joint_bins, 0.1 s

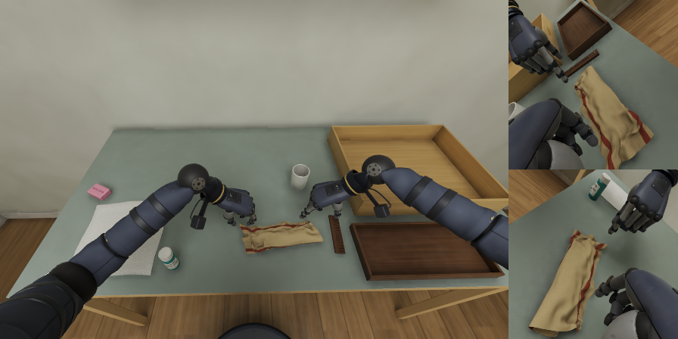R joints 43 52 -59 96 95 -64 -63, 464 -201 77, 0 0 -100, -1 100 0, 63, tips 15 -7 124, 15 100 125, 6 44 74, -9 40 66, -21 39 59. L joints 30 26 -45 102 -116 76 139, 439 38 78, 0 0 -100, -4 100 0, 17, tips 15 -24 125, 15 -69 125, 7 -44 74, -10 -40 66, -21 -39 60. Torso joints 805. Base. Head 0 49. Camera 128 0 674, 66 0 -75, 0 -100 0

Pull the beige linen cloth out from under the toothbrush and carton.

129 122 127 124 126 127 126 150 128 129 127 128 126 128 129 128 128 128 128 128 128 128 128 131 125 126 120 130 128 121 53 128 129 128 128 128 128 128 128 128 128 128 128 128 128 128 128 128 128 128 128 128
